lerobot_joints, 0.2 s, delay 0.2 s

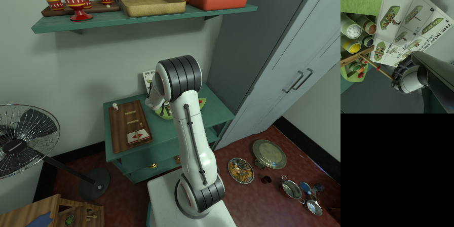R joints -4 29 116 -131 72 33, 658 -214 208, 0 -99 -13, 98 2 -18, 4, tips 22 52 177, 34 78 177, 9 76 178, -14 61 79, -31 59 72. Torso joints 505. Base. Camera 15 129 788, 61 -23 -76, -35 -94 0
{"j1.pos": -4.2, "j2.pos": 28.8, "j3.pos": 116.2, "j4.pos": -130.8, "j5.pos": 72.1, "j6.pos": 32.8, "grip.pos": 3, "thumb_x.pos": 21.8, "thumb_y.pos": 51.8, "thumb_z.pos": 176.8, "index_x.pos": 33.7, "index_y.pos": 78.1, "index_z.pos": 177.4, "middle_x.pos": 9.1, "middle_y.pos": 75.7, "middle_z.pos": 177.9, "ring_x.pos": -14.4, "ring_y.pos": 60.6, "ring_z.pos": 79.2, "little_x.pos": -30.9, "little_y.pos": 59.2, "little_z.pos": 72.1, "t1.pos": 505.0, "forward.pos": 0.0, "left.pos": 0.0, "turn_left.pos": 0.0}

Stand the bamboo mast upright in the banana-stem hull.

{"j1.pos": -6.2, "j2.pos": 30.6, "j3.pos": 117.6, "j4.pos": -135.4, "j5.pos": 79.5, "j6.pos": 33.9, "grip.pos": 0, "thumb_x.pos": 22.6, "thumb_y.pos": 61.6, "thumb_z.pos": 174.2, "index_x.pos": 32.6, "index_y.pos": 74.8, "index_z.pos": 176.9, "middle_x.pos": 8.4, "middle_y.pos": 70.8, "middle_z.pos": 175.1, "ring_x.pos": -14.9, "ring_y.pos": 60.5, "ring_z.pos": 79.2, "little_x.pos": -30.2, "little_y.pos": 59.1, "little_z.pos": 72.2, "t1.pos": 505.0, "forward.pos": 0.1, "left.pos": -0.1, "turn_left.pos": 0.0}
